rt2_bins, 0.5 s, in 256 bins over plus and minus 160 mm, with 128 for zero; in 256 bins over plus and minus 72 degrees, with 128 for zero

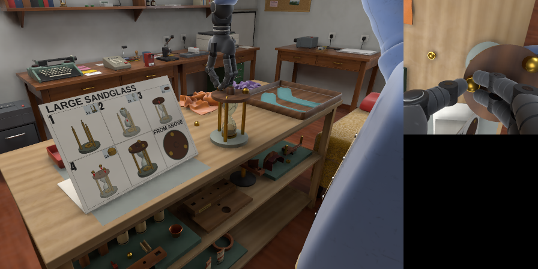R 685 -185 218, 0 0 -100, -100 -4 0, 7, tips 0 -16 176, 15 12 177, -15 15 177. Base. Camera 24 578 493, 63 -64 -44, -71 -70 -1

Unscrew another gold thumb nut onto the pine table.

0 126 130 128 128 128 197 255 128 128 128 128 128 128 128 128 128 128 128 128
